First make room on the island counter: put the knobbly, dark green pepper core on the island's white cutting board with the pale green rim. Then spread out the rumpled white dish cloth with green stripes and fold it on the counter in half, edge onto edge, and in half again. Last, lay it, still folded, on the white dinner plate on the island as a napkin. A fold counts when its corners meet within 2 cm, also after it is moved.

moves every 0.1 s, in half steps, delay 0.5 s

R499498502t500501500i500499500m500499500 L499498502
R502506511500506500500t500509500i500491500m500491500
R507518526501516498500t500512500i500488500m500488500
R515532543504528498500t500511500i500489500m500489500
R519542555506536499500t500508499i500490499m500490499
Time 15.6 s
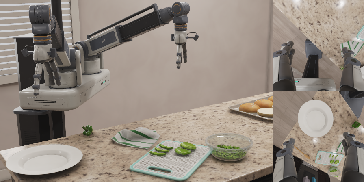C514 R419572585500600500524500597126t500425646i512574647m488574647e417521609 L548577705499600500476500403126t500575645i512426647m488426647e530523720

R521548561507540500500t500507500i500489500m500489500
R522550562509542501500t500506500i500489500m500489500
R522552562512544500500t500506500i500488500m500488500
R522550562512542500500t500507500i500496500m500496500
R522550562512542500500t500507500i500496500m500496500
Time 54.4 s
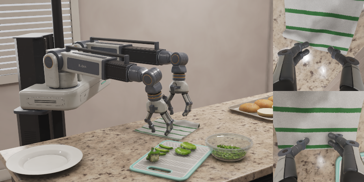C514 R520639652513598512585495447050t500467645i512533647m488534647e491578660 L542632689495598483415505552049t500534645i512468646m488467647e526571716

R489500498t500498501 L487496499
hold
Rt500497500m500499500 L497498501
hold
hold
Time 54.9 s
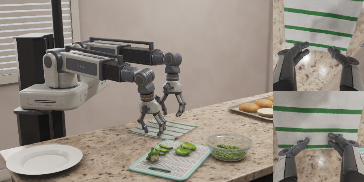C514 R512639650513598512585495447049t500467646i512533647m488534647e485577659 L535632688495598483415505552049t500534645i512468646m488467647e520571716

R496500502m500499500
hold
R499496502500502500500 L504504498500502500500
R501486498500508500500 L514518490500508500500
R502486497499512497500 L519528486498512499500
R501496498499510497500t500501500 L515532488498510499500
R500508500 L508530495
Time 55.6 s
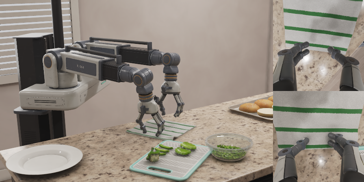C514 R511639650513598512585495447050t500466646i512533647m488533647e484577659 L533632687495598483415505553049t500534645i512468646m488467647e518571715

R500512500500502500500 L503522499500502500500
R499510502 L499512502
Rt500501500m500501500
R500506500 Lt500501501
R500506500
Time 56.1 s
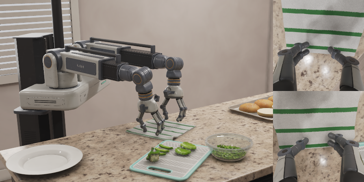C514 R512638649515598511581494442051t500464646i512533647m488533647e483576659 L536638685494598483419505558049t500534645i512468646m488467647e522576713

Lt500502501
Rt500505500i500495500m500495500 Lt500496501i500505500m500505500
hold
Ri500495500
Rt500504500i500494500m500495500 Lt500495500i500505500m500505500
Rt500504500m500495500 Lt500495500i500505500m500505500
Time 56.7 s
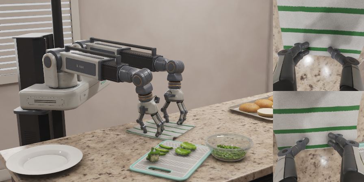C514 R511639649514598511581495441050t500466645i512533647m488533646e483578659 L537640684494598483419505559049t500533645i512468646m488467646e523578712

Rt500504500i500494499 Lt500495500m500505500
Rt500504500i500494499m500495500 Lt500495500i500505500m500505500
Rt500504500i500495500 Lt500495500i500504500m500505500
Rt500504500i500496500m500495500 Lt500495500i500504500m500505500
Ri500496500 Lt500495500i500504500m500505500
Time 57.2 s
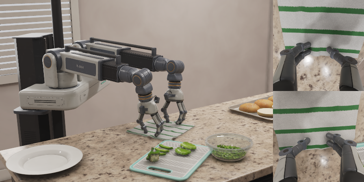C514 R511639649514598511581495441041t500469645i512527647m488529646e483578659 L536640685493598483419505559040t500530646i512473646m488472647e523578712

Rt500504500i500495500m500496500 Lt500496500i500504500m500505500
Rm500496500 Lt500496500i500504500m500505500
Rt500503500i500496500m500496500 Lt500496500i500504500m500505500
Rt500503500i500495500 Lt500496500i500504500m500505500
Rt500503501m500496501 Li500504500m500504500
